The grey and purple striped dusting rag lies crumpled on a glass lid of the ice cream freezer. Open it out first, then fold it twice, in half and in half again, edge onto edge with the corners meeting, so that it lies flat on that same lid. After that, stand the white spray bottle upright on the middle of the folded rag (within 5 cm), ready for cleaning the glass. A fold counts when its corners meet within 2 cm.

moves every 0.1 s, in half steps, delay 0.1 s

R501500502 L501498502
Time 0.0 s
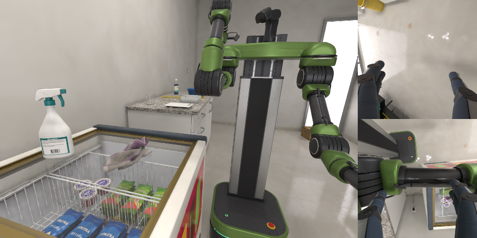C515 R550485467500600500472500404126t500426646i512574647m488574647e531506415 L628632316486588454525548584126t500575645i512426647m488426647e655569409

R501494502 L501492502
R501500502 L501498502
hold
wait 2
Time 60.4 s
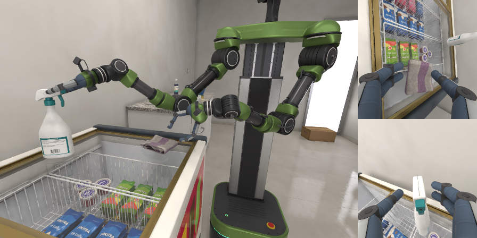C515 R386515404409534478477500597057t500463645i512536646m488536647e502535469 L500555408428569488432436535056t500537645i512464647m488464646e626554446

R478506499 L520480429
L521480431
L521478431
L520480435
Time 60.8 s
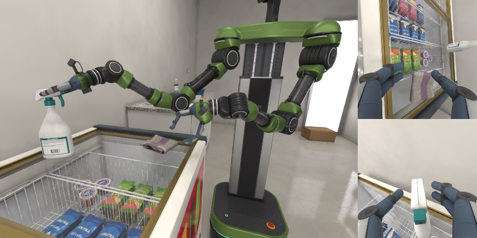C515 R383516404409534478477500597057t500463645i512536646m488536647e500534469 L503552395428569488432435535056t500537645i512464647m488464646e625551440

L516486453
hold
hold
hold
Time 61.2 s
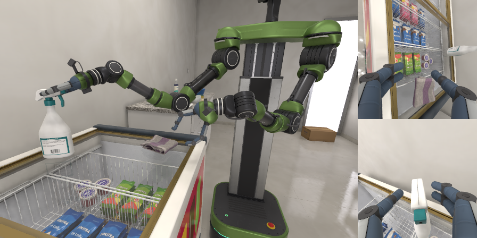C515 R383516404409534478477500597057t500463645i512536646m488536647e500534469 L505550389428569488432436535056t500537645i512464647m488464646e625550437

hold
hold
L503498501
R504496500
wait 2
L471510509
R503496501 L439522515
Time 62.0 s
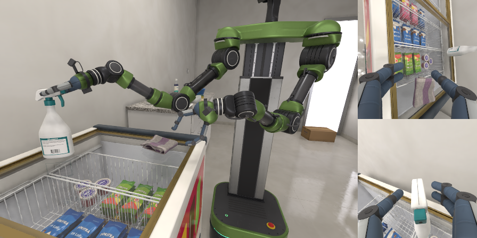C515 R383516404409534478477500597057t500463645i512536646m488536647e500534469 L504551389428569488432436535056t500537645i512464647m488464646e624549437

L414530523
L409534523
L409534523
L411532522
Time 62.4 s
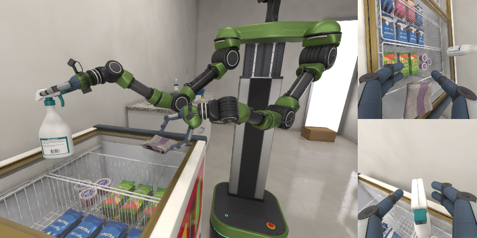C515 R383516404409534478477501597057t500463645i512536646m488536647e500534468 L488557393429569488432436535056t500537645i512464647m488464646e614542437

L409532523
L415530522
L441520516
hold
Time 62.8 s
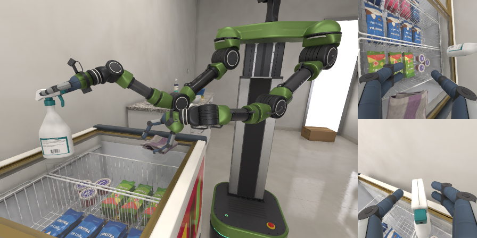C515 R383516404409534478477500597057t500463645i512536646m488536647e500534468 L473562396429569488432436535056t500537645i512464647m488464646e603528436

L497500504
hold
hold
hold
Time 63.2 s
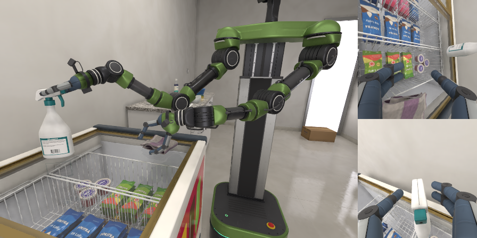C515 R383516404409534478477500597057t500463645i512536646m488536647e500534468 L472563397428569488432436535056t500537645i512464647m488464646e602526435

hold
hold
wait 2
R526486508 L507496506499502498500
R548478513 L511496508
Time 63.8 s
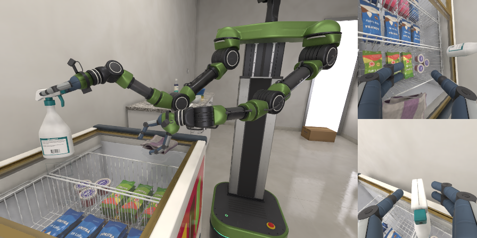C515 R383516404409534478477501597057t500463645i512536646m488536647e501534469 L472563397429569488432436535056t500537645i512464647m488464646e602527435

R563470517 L511496510498504496500
R569470516501500497500 L513496509498504496500
R580480515501502488500 L514494511499504494500
R593494514502504477500 L515498513498506492500
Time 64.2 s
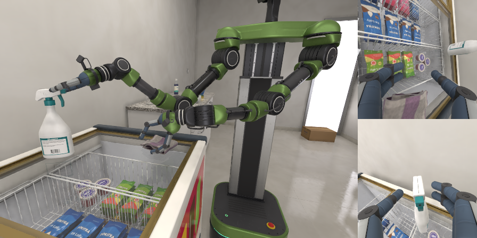C515 R393511406409535478477501597057t500463645i512536646m488536647e505540469 L473562398430570489431437537056t500537645i512464647m488464646e603528436

R586514508504506467500 L517498517498506490500
R572530502506506460500 L518498516498508490500
R558540497506508455500 L518498516498508490500
R553544495506508455500 L518498514498508490500
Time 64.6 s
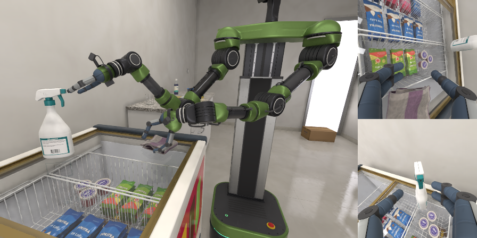C515 R407515407417552482480503598057t500463645i512536646m488536647e508541468 L476563400433574491430442541056t500537645i512464647m488464646e604530437

R552546493506508455500 L518498514498506490500
R553546495507506455500 L518496516498506490500
R551544496506506455500 L518496516498506492500
R551544496506508455500 L517498517498508490500
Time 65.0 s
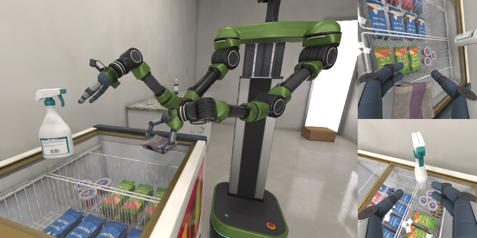C515 R416524406433573487486504599057t500463645i512536646m488536647e507539465 L479563402438578492428447544056t500537645i512464647m488464646e604531437

R551546496506508455500 L517498517499508489500
R550546494506508455500 L518498516499506489500
R550546494505506454500 L518498516498506490500
R550546494506506455500 L518500516498506490500
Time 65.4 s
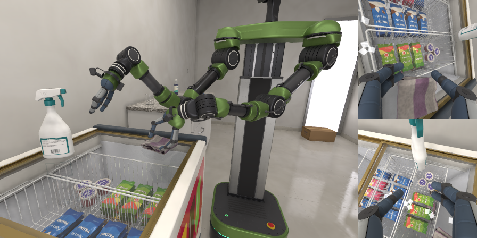C515 R425533405455589493491504600057t500463645i512536646m488536647e506537463 L481563405442581494427451548056t500537645i512464647m488464646e605532438

R551546496506508455500 L516496515498508490500
R551548496506508455500 L517496517498508492500
R551548496506508455500 L516496515498508492500
R551548496506506455500 L518498516498506490500
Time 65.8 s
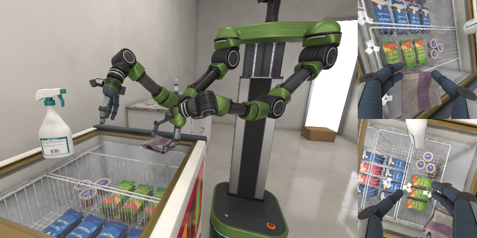C515 R434542404480598497497502600057t500463645i512536646m488536647e505535462 L484563407447584495426456552056t500537645i512464647m488464646e605533438

R549548497506506455500 L518498514498506490500
R549548497506506455500 L518498516498506490500
R548550495506508455500 L516498515498508490500
R548550495504508456500 L517498517498508490500
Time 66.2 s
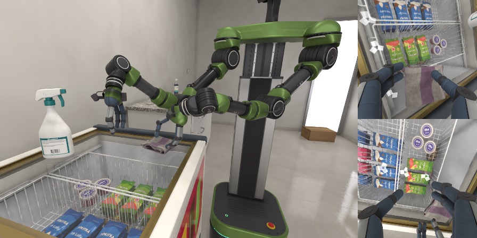C515 R443551403507600501501499600057t500463645i512536646m488536647e505534462 L487563410451587496426461555056t500537645i512464647m488464646e605533439

R547552496504508456500 L516498515499508489500
R547554496506508455500 L518498516499506489500
R547554496506506455500 L518498514498506490500
R547554496506506455500 L518498516498508492500
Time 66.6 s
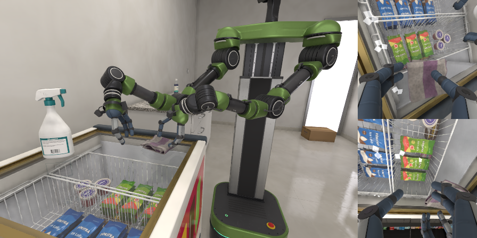C515 R452560402534594503505496600057t500463645i512536646m488536647e504533462 L489563412457590497426467559056t500537645i512464647m488464646e604533439

R547554498504508456500 L516498515498508492500
R545550497505508458500 L516498515498506490500
R532534498503506472500 L511498510498504492500
R518514500502502486500
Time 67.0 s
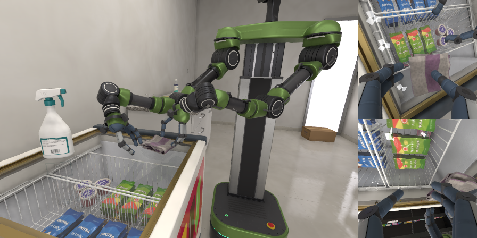C515 R460570401557582503507491599057t500463645i512536646m488536647e503532462 L492563414462592498427471562056t500537645i512464647m488464646e604532440

R507502501
hold
hold
R491498509498500514500 L495502504498496496500t500504500i500496500m500496500
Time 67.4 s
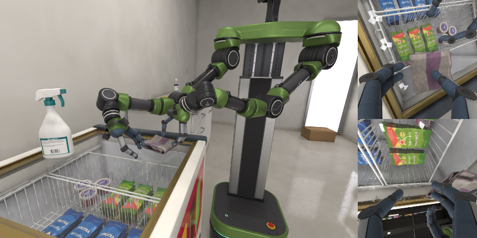C515 R461571401560580503508490599057t500463645i512536646m488536647e503532462 L492563415463593498427472563056t500537645i512464647m488464646e604532440

R480498518497498528500 L487506506497490493500t500505500i500495500m500495500
R472498524496498539500 L483510506494486492500
R471498527497498541500 L481510507493484490500
R471498527497498541500 L482510504493486490500
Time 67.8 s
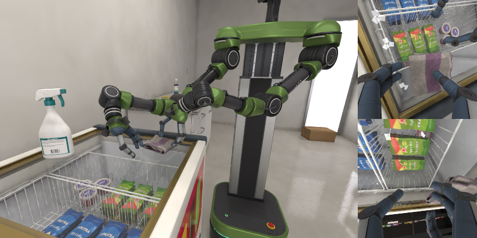C515 R457571403547588503508493599057t500463645i512536646m488536647e506537465 L490565415467594494423477559064t500541645i512460647m488460646e601529441

R472498524497498541500 L483508506493486490500
R472500524497498541500 L485510505496488491500
R472500526497498541500 L487512506496488491500
R485504538499498540500 L491516504
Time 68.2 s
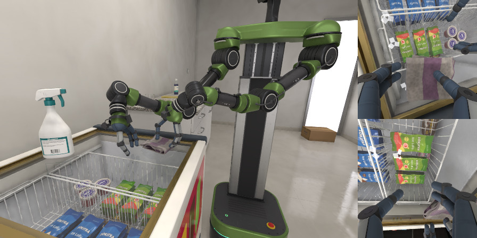C515 R451572408523597501509496600057t500463645i512536646m488536647e511544468 L486567416474596488417484553065t500542645i512460647m488459646e597524443

R501508548498498538500 L494518505496494497500
R516512554499498536500 L497518504
R525510554498498529500 L499516503
R526508545499498522500 L501516502
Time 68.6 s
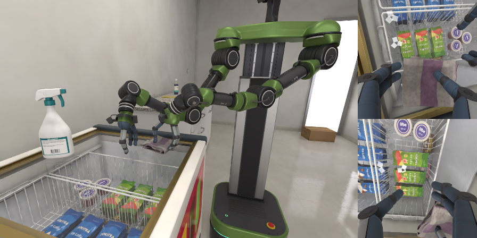C515 R450573415501600501508499600057t500463645i512536646m488536647e521554474 L485571416476596486415486550065t500542645i512460647m488459646e595522444

R521506535499500516500 L501514502
R522504514500500509500 L501510502
R524502500
R526500490
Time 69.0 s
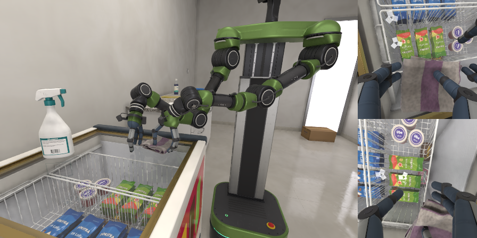C515 R454575421491600500508501600057t500463645i512536646m488536647e527558478 L484573416476596486415486550065t500542645i512460647m488459646e595521444

R525496488
R524496489 Lt500501500
R522498490
R516498492
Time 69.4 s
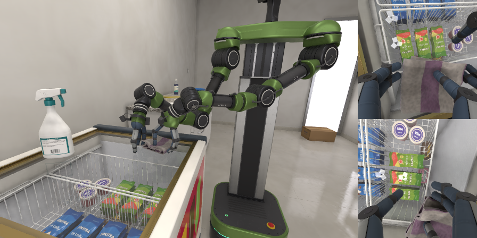C515 R458575418491600500507500600057t500463645i512536646m488536647e529559477 L484573416476596486415486550066t500542645i512460647m488459646e595521444

hold
R504498500
hold
hold
hold
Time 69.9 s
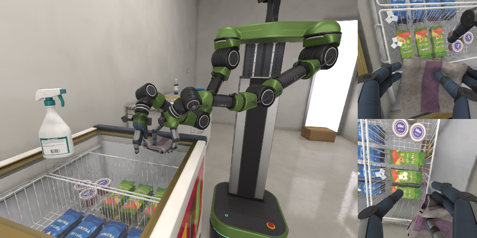C515 R459575418492600500507500600057t500463645i512536646m488536647e529559477 L484573416476596486415486550066t500542645i512460647m488459646e595521444

hold
R501498502
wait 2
L506492499509500514500
L510488498516500525500
L514486496521500536500
L514484496523500540500
